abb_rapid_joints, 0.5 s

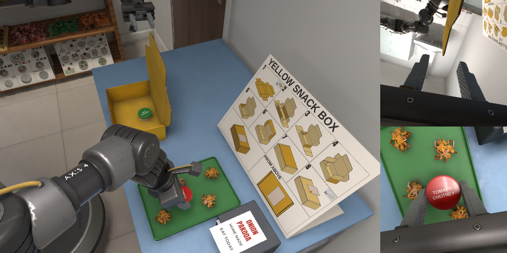R joints 100 46 -116 95 -57 -10 -42, 617 -364 872, 36 0 -93, 0 -100 -1, 50. L joints 71 37 -59 61 -52 59 48, 651 173 1062, 1 -100 0, 100 1 -9, 45. Torso joints 691. Base. Camera 543 -664 1528, 20 61 -77, 95 -31 0
T_ROB_R: MoveAbsJ [100.3,46.0,-115.6,95.3,-57.2,-10.1,-41.8], vmax, fine, tool0;
T_ROB_R: g_MoveTo 50.0;
T_ROB_L: MoveAbsJ [70.9,37.3,-59.5,61.4,-51.6,59.1,48.2], vmax, fine, tool0;
T_ROB_L: g_MoveTo 45.1;
Set_torso [691.4];
Set_base [0.0,0.0,0.0];

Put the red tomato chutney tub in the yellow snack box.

T_ROB_R: MoveAbsJ [103.6,35.2,-113.1,108.1,-65.3,-14.4,-19.2], vmax, fine, tool0;
T_ROB_R: g_MoveTo 48.0;
T_ROB_L: MoveAbsJ [71.0,37.4,-59.3,61.6,-51.7,59.0,48.4], vmax, fine, tool0;
Set_torso [689.6];
Set_base [0.2,0.0,0.0];
